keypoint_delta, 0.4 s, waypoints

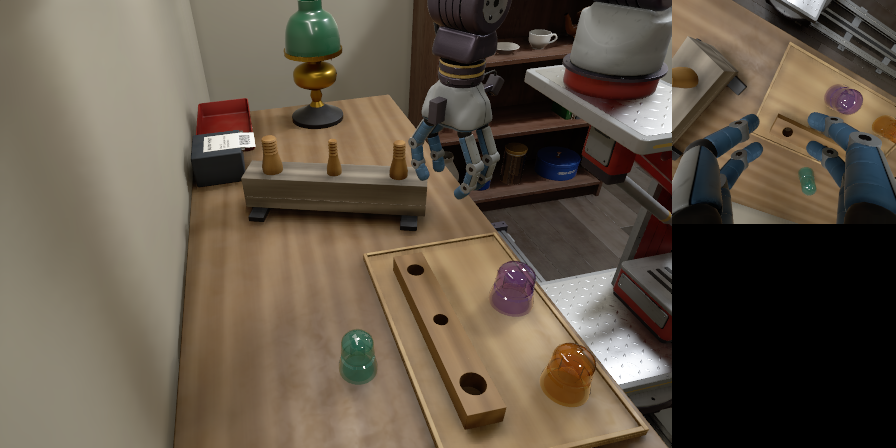R 155 385 641, 0 100 1, 64 1 -77, 53, tips 18 -35 147, 18 35 147, -18 35 147, -18 -34 146. Base. Camera 566, -3 59 81, 100 5 0

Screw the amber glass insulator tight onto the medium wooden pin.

R562518358487500482516499514i500500500m500500500r500500500 B500500500
